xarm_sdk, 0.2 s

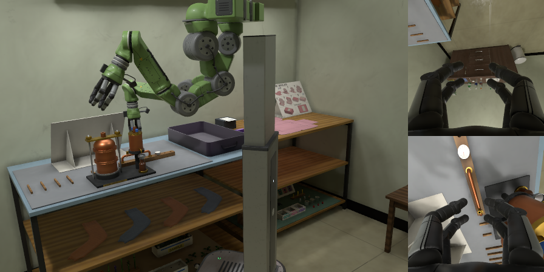R 600 -103 955, -1 0 -100, -66 75 1, 30, tips 18 -23 147, 18 23 147, -18 23 146, -18 -23 147. L 373 493 1240, 40 41 -82, -71 71 0, 45, tips 18 31 146, 18 -31 147, -18 -31 147, -18 31 146. Base. Camera -436 1560 1454, 34 -90 -26, -94 -35 -4
right.set_servo_cartesian([599.9, -103.1, 955.1, 179.5, -0.7, -138.8])
right.set_gripper_position(200)
right.move_thumb(18.3, -22.8, 146.6)
right.move_index(18.4, 22.8, 146.6)
right.move_middle(-18.4, 23.1, 146.3)
right.move_ring(-18.4, -22.8, 146.7)
left.set_servo_cartesian([372.9, 492.7, 1240.5, 179.8, 34.9, -135.1])
left.set_gripper_position(306)
left.move_thumb(18.2, 30.7, 146.4)
left.move_index(18.4, -30.7, 146.9)
left.move_middle(-18.4, -31.0, 146.7)
left.move_ring(-18.4, 30.9, 146.5)
base.move(0.0, 0.0, 0.0)

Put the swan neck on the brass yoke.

right.set_servo_cartesian([604.3, -101.9, 912.3, 179.7, -0.3, -125.8])
right.set_gripper_position(203)
right.move_thumb(18.3, -22.9, 146.6)
right.move_index(18.4, 22.7, 146.6)
right.move_middle(-18.4, 22.5, 146.2)
right.move_ring(-18.4, -23.2, 146.0)
left.set_servo_cartesian([373.1, 492.9, 1240.6, 179.8, 34.8, -135.1])
left.set_gripper_position(310)
left.move_thumb(18.2, 31.6, 146.6)
left.move_index(18.4, -31.0, 147.0)
left.move_middle(-18.4, -30.5, 147.0)
left.move_ring(-18.4, 31.1, 146.9)
